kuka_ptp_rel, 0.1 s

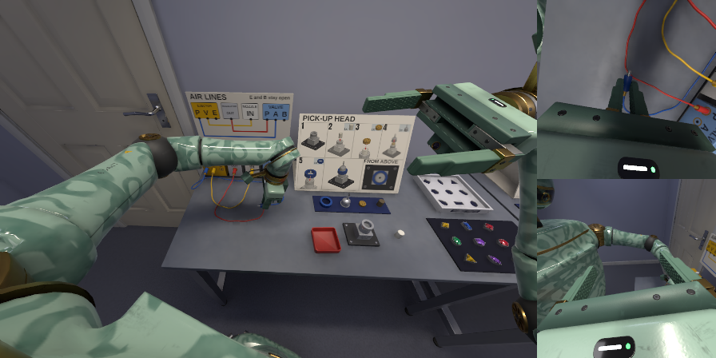R joints 61 21 -21 103 -84 100 -75, 395 -45 452, -43 90 -7, 89 44 11, 110. L joints 81 29 -89 90 -145 118 140, 486 170 83, -10 19 -98, 88 48 0, 12. Torso joints 311. Base. Camera 152 29 569, 65 25 -71, 36 -93 0

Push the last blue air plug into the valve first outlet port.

L: PTP_REL {A1 1.46, A2 -0.30, A3 -1.24, A4 -0.05, A5 0.51, A6 -0.92, A7 -5.31}
L: GRIP(0.1)
